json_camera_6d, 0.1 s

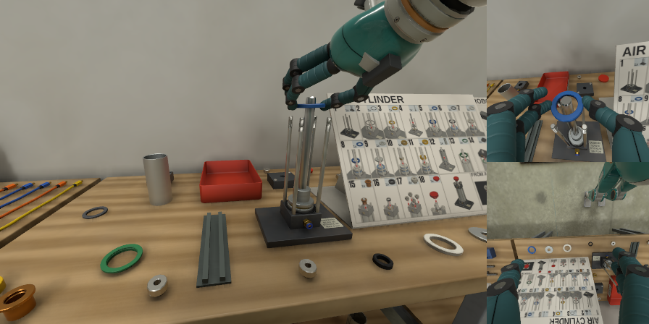R 358 -165 118, 0 95 31, -99 5 -14, 126, tips 0 -75 146, 12 74 147, -12 74 147. L 115 -103 310, -25 20 95, 96 13 23, 46, tips 0 29 145, 12 -38 146, -12 -30 149. Base. Head -9 17. Camera 240, 0 -96 -30
{"right": {"position": [0.358, -0.165, 0.118], "rotation": [0.151, 0.311, -0.938, -0.989, 0.047, -0.143], "gripper": 0.126, "thumb": [0.000, -0.075, 0.146], "index": [0.012, 0.074, 0.147], "middle": [-0.012, 0.074, 0.147]}, "left": {"position": [0.115, -0.103, 0.310], "rotation": [0.079, -0.970, 0.229, 0.965, 0.133, 0.227], "gripper": 0.046, "thumb": [0.000, 0.029, 0.145], "index": [0.012, -0.038, 0.146], "middle": [-0.012, -0.030, 0.149]}, "base": [0.000, 0.000, 0.000], "head": [-0.151, 0.300]}

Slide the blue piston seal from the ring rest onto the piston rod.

{"right": {"position": [0.358, -0.165, 0.118], "rotation": [0.151, 0.311, -0.938, -0.989, 0.047, -0.143], "gripper": 0.126, "thumb": [0.000, -0.075, 0.146], "index": [0.012, 0.074, 0.147], "middle": [-0.012, 0.074, 0.147]}, "left": {"position": [0.116, -0.099, 0.311], "rotation": [0.087, -0.964, 0.251, 0.963, 0.145, 0.227], "gripper": 0.031, "thumb": [0.000, 0.022, 0.144], "index": [0.012, -0.038, 0.146], "middle": [-0.012, -0.022, 0.147]}, "base": [0.000, 0.000, 0.000], "head": [-0.153, 0.300]}
